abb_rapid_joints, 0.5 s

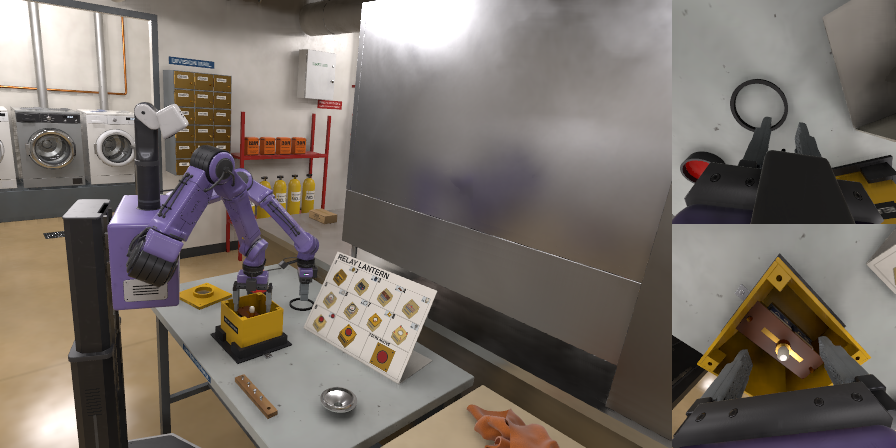R joints 153 -14 35 122 -2 -33 161, 353 -30 124, 1 0 -100, 96 -28 1, 93. L joints 115 9 27 77 -24 -57 39, 576 148 65, 0 0 -100, -16 -99 0, 36. Torso joints 743. Base. Camera 148 -1345 809, 33 90 -28, 95 -32 8
T_ROB_R: MoveAbsJ [152.6,-14.2,34.6,121.7,-2.0,-32.6,160.5], vmax, fine, tool0;
T_ROB_R: g_MoveTo 93.3;
T_ROB_L: MoveAbsJ [115.3,8.6,27.1,77.0,-23.6,-56.6,38.6], vmax, fine, tool0;
T_ROB_L: g_MoveTo 36.0;
Set_torso [743.0];
Set_base [0.0,0.0,0.0];

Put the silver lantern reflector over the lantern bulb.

T_ROB_R: MoveAbsJ [155.7,1.0,28.4,124.1,-10.1,-41.8,146.6], vmax, fine, tool0;
T_ROB_L: MoveAbsJ [115.1,8.5,27.2,76.8,-23.5,-56.8,38.6], vmax, fine, tool0;
Set_base [-0.1,0.0,0.0];
